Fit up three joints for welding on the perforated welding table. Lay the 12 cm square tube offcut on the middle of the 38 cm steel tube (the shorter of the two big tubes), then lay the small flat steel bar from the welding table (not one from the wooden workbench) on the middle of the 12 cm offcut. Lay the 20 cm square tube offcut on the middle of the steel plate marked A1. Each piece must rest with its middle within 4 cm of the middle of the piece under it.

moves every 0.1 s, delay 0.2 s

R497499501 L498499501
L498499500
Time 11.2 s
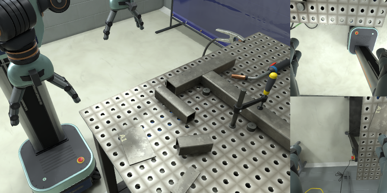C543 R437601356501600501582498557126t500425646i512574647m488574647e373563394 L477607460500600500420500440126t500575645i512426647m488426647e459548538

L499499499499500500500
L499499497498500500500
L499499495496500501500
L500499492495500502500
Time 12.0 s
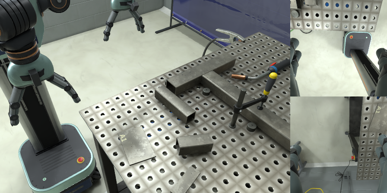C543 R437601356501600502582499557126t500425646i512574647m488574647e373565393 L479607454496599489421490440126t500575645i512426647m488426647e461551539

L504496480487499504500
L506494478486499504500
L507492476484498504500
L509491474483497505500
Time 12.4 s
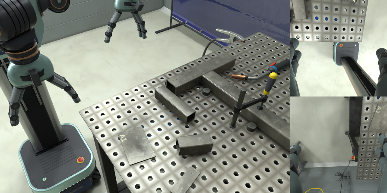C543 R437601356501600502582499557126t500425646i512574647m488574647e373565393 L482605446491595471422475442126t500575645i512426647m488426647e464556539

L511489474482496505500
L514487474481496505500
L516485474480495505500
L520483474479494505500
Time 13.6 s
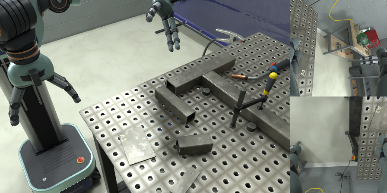C543 R437601356501600502582499557126t500425646i512574647m488574647e373564393 L516584417499525403455414478126t500575645i512426647m488426647e476587539

L511483496479493525500e503526496
L506486497482495525500e502522496
L504487498483496526500e501519495
L504490499484498527500e501521497
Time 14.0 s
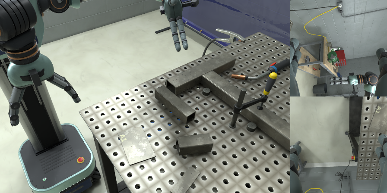C543 R437601356501600501582499557126t500425646i512574647m488574647e373564394 L524576415507495400490401505126t500575645i512426647m488426647e477597537

Re500499501 L505493500485498528500e500521495
L507497501486498529500
L509501502488499530500
L510505502488499531500
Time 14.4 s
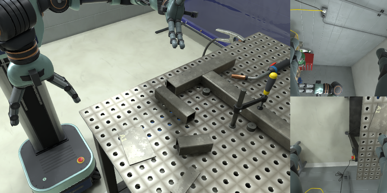C543 R437601356501600502582499557126t500425646i512574647m488574647e373564394 L528574415517476404531409528126t500575645i512426647m488426647e477605535

L510509501488499532500
L509514500490500533500
L507519499491501534500
L505523497493501534500
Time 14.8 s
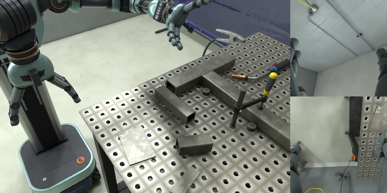C543 R437601356501600502582499557126t500425646i512574647m488574647e373564393 L535579415531471410569441543126t500575645i512426647m488426647e477613533

L502527496494502535500
L497530494494504536500
L492533491495505536500
L487534489496507537500
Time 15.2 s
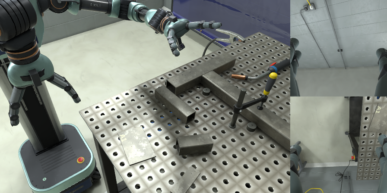C543 R437601356501600502582499557126t500425646i512574647m488574647e373564393 L537592412542480411589490544126t500575645i512426647m488426647e475621530

L482534488496509538500
L481534486496509544500
L488530485496507550500
L504519487496502549500
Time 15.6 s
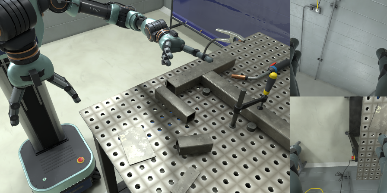C543 R437601356501600501582499557126t500425646i512574647m488574647e373564394 L532608406538496408583546532126t500575645i512426647m488426647e473630526

L519509491497497542500
L526503495497493537500
L526502496498490534500
L524502496498489534500
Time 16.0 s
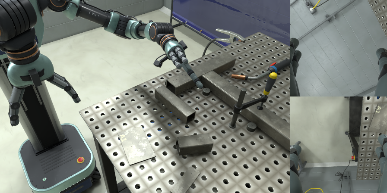C543 R437601356501600502582499557126t500425646i512574647m488574647e373564394 L538615402537514408536589528126t500575645i512426647m488426647e474636514

L520502495497489534500
L516502493497489535500
L511502492498489535500
L507501491498488535500
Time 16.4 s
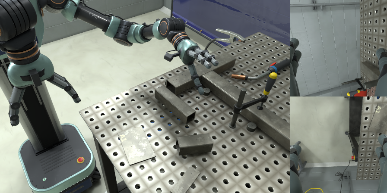C543 R437601356501600501582499557126t500425646i512574647m488574647e373564394 L547617399540530413481595524126t500575645i512426647m488426647e476635499

L503500490499488534500
R496500502 L498499489499488533500
L494498488500487533500
L491498488501487532500
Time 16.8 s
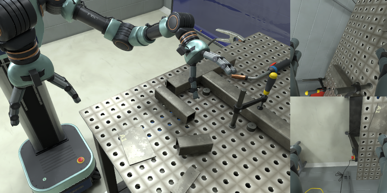C543 R437601356501600502582499557126t500425646i512574647m488574647e373563394 L548618394534546418433573513126t500575645i512426647m488426647e477630485

L489499488502486530500
L489503489504484527500
L490506490505482523500
L491510491506480520500
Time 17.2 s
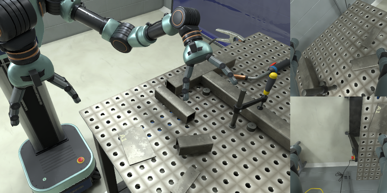C543 R437601356501600502582499557126t500425646i512574647m488574647e373563394 L544618389526562426406535496126t500575645i512426647m488426647e477624473

L493513492506479516500
L494514493506478513500
L495514494506477510500
L495514495506476508500
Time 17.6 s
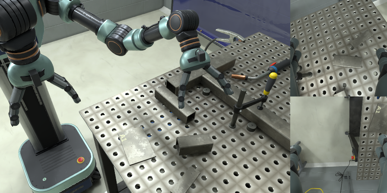C543 R437601356501600502582499557126t500425646i512574647m488574647e373563394 L542624384529574440406511468126t500575645i512426647m488426647e473621463

L495511496504476506500
L494508498503477505500
L494507499503477503500
L493505499503478502500
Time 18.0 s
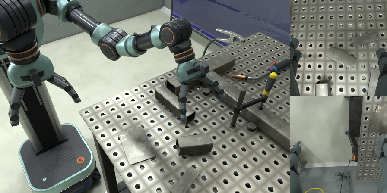C543 R437601356501600502582499557126t500425646i512574647m488574647e373563394 L541629382539581457423504437126t500575645i512426647m488426647e468622455

L492504499502479501500
L492501499501480500500
L492500500500481499500
L492498500500481498500
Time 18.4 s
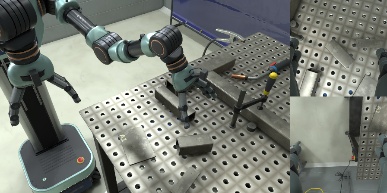C543 R437601356501600502582499557126t500425646i512574647m488574647e373563394 L539632381549583474447505416126t500575645i512426647m488426647e463621448

L492497500499482498500
L491496500499483497500
L491495501499484497500
L491494500498485496500
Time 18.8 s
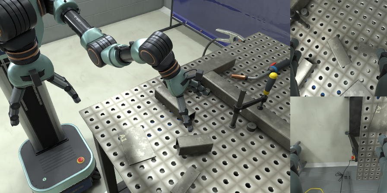C543 R437601356501600502582499557126t500425646i512574647m488574647e373563394 L536631380557582488472505404126t500575645i512426647m488426647e459621443

L492494501498486496500
L492495501498487496500
L492494501498489496500
L493494501498490496500
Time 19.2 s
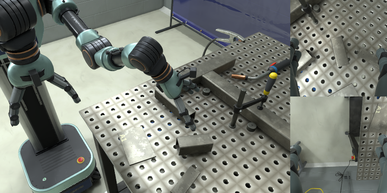C543 R437601356501600502582499557126t500425646i512574647m488574647e373563394 L534629380563578498494503400126t500575645i512426647m488426647e455620439

L493494500498491496500
L493494500499492496500
L493494501499492497500
L494494501498494497500
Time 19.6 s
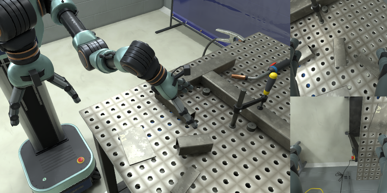C543 R437601356501600502582499557126t500425646i512574647m488574647e373563394 L532627380567574506508501400126t500575645i512426647m488426647e452620437

L495495501498495497500
L496496501499496498500
L496496501499497498500
L497497501499497498500
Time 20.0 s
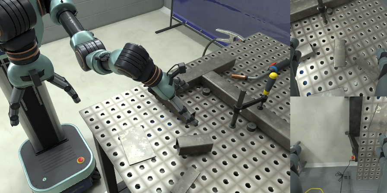C543 R437601356501600502582499557126t500425646i512574647m488574647e373563394 L530625380569572510516498401126t500575645i512426647m488426647e450619435

L497498501
hold
hold
hold
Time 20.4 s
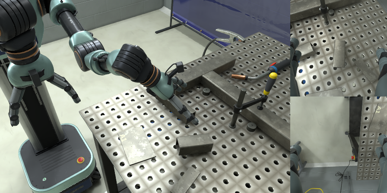C543 R437601356501600502582499557126t500425646i512574647m488574647e373563394 L530625380570571511519497402126t500575645i512426647m488426647e449619435

hold
hold
L498498502
L497497502
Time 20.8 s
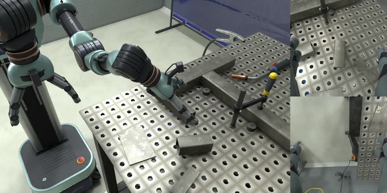C543 R437601356501600502582499557126t500425646i512574647m488574647e373563394 L530625380570571511519497402126t500575645i512426647m488426647e449619435

hold
hold
hold
R497501502e500506498 L499500501
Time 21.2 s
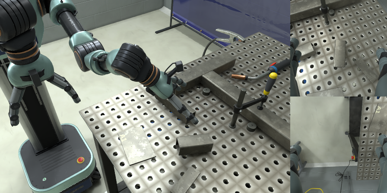C543 R437601356501600502582499557126t500425646i512574647m488574647e373563394 L529624380570571511519497402126t500575645i512426647m488426647e449620435

R497506502e501510498 L499505501e501503499
R497513502e500517498 L499512501e501510499
R497521502e499518500 L498520501e500517499
R496525501e500521500 L499524501e500520500
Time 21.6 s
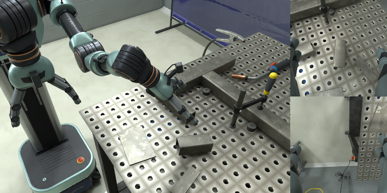C543 R437604356501600502582499557126t500425646i512574647m488574647e373566394 L529627380570571511519497402126t500575645i512426647m488426647e449623435

R496523501e500524498 L499522501e500519499
R497521502e501525498 L498520501e501519499
R497520502e501525498 L498519501e500518499
R497520502e501525498 L498519501e500518499
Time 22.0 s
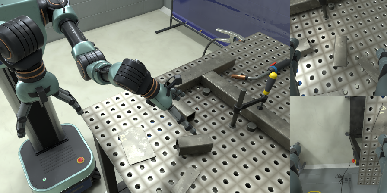C543 R437615355500600502582499557126t500425646i512574647m488574647e373574394 L529638380570571511519497402126t500575645i512426647m488426647e449633435

R496521502e501525498 L498520501e501518499
R496521502e500525498 L498520501e501518499
R497516502e501526497 L499515501e501515498
R497508502e501521497 L499507501e501508498
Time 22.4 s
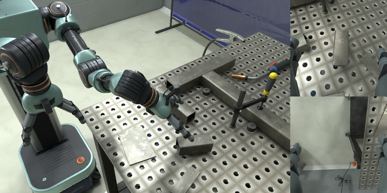C543 R437624356500600502582499557126t500425646i512574647m488574647e373584394 L529647380570571511519497402126t500575645i512426647m488426647e449642435

Re501511497
L498498501500500500500
hold
hold
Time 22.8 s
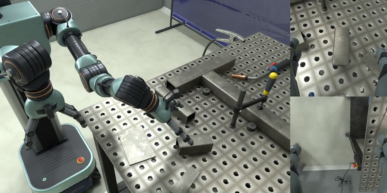C543 R437626356501600501582499557126t500425646i512574647m488574647e373588394 L529649380570571511519497402126t500575645i512426647m488426647e449645435

R497501501 Lt500499500i500501500m500501500
L500501500t500491500i500509500m500509500
L501503500t500488500i500512500m500512500
L502506500t500489500i500511500m500511500
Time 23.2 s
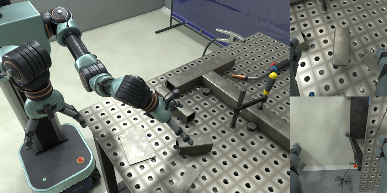C543 R437626356501600502582499557126t500425646i512574647m488574647e373588394 L530650380570571511519497402126t500572646i512429647m488429647e449644435

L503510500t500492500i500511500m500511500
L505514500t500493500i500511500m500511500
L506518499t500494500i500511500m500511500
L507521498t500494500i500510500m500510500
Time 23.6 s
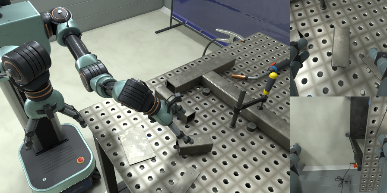C543 R437626356501600502582499557126t500425646i512574647m488574647e373588394 L532654380570571511519497402098t500559646i512444647m488444647e450645436

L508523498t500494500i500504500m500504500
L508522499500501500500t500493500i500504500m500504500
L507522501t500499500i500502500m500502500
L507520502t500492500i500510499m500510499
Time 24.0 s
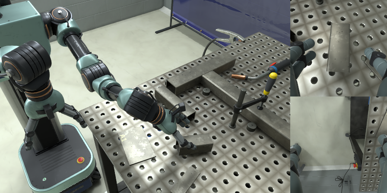C543 R437626356501600502582499557126t500425646i512574647m488574647e373588394 L536664379570571511518497402083t500552646i512452647m488452647e451646437

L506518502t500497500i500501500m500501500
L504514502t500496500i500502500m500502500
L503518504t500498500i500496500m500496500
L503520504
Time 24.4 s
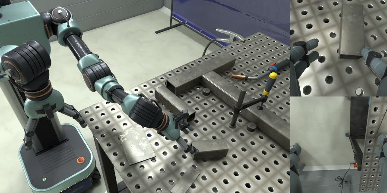C543 R436626356501600501582498557126t500425646i512574647m488574647e373588394 L538670379571570509518495402075t500549646i512457647m488457647e452647438

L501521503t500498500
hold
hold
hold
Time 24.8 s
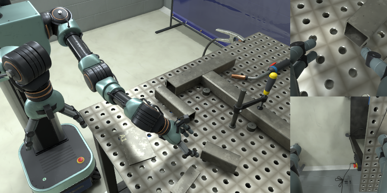C543 R438627355500600502582499557126t500425646i512574647m488574647e373589394 L540677379570571510518497402076t500547646i512454646m488454646e452647439

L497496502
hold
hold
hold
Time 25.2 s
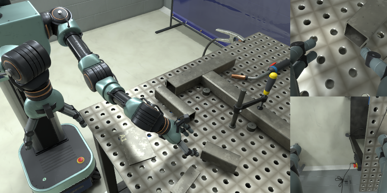C543 R437626356501600501582499557126t500425646i512574647m488574647e373588394 L540676379570571511518497402076t500547645i512454646m488454646e452647438

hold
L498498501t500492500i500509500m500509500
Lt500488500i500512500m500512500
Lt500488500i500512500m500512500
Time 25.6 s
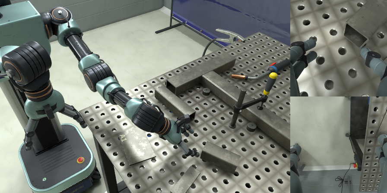C543 R437626356501600502582499557126t500425646i512574647m488574647e373588394 L540676379570571511518497402073t500545645i512456646m488456646e453647438

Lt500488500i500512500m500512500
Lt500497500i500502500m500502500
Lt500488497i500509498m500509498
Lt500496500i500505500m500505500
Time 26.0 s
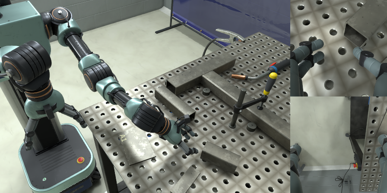C543 R437626356501600502582499557126t500425646i512574647m488574647e373588394 L540676379570571511518497402046t500532646i512469647m488469647e453647438

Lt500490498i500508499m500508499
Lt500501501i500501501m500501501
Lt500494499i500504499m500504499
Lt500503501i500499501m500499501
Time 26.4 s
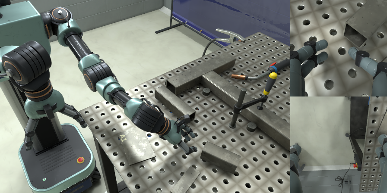C543 R437626356501600502582499557126t500425646i512574647m488574647e373588394 L540676379570571511518497402032t500524644i512475646m488475646e453647438

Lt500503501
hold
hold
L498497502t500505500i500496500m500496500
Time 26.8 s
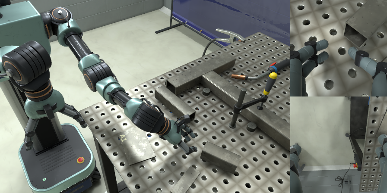C543 R437626356501600502582499557126t500425646i512574647m488574647e373588394 L540676379570571511518497402035t500526645i512474647m488474647e453647438

L498496502500501499500t500513500i500488500m500488500
L498494502500503499500t500520500i500480500m500480500
L498492502500504499500t500518500i500482500m500482500
L498491503500504499500
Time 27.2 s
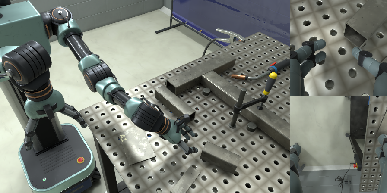C543 R437626356501600502582499557126t500425646i512574647m488574647e373588394 L540675379570570509516497401057t500538646i512464647m488464647e452649439

L498489502500506498500
L498488502500508498500
L499487501500509498500
L501487501500510497500i500499500m500499500
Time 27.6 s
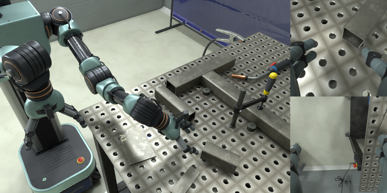C543 R437626356501600502582499557126t500425646i512574647m488574647e373588394 L539671380572569503507497400079t500549645i512453647m488453647e452654442

L503487500500511497500
L504489499500513497500
L506490497499514497500
L508492496499514497500
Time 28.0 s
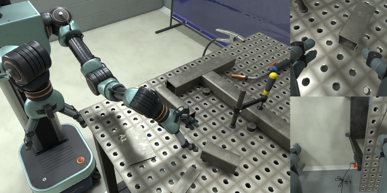C543 R437626356501600502582499557126t500425646i512574647m488574647e373588394 L541666380575566490489497401080t500549645i512452647m488452647e453658445

L511494495499514496500
L511499494499513497500
L512502493498513497500
L514506492498511498500
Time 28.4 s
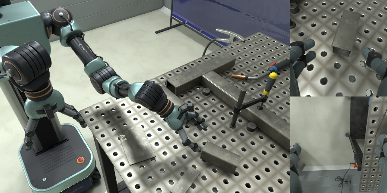C543 R437626356501600502582499557126t500425646i512574647m488574647e373588394 L545664377574562474469497405080t500549645i512452647m488452647e456660450

L515509491499509498500
L514509491499506498500
L512511492499505499500
L510511492
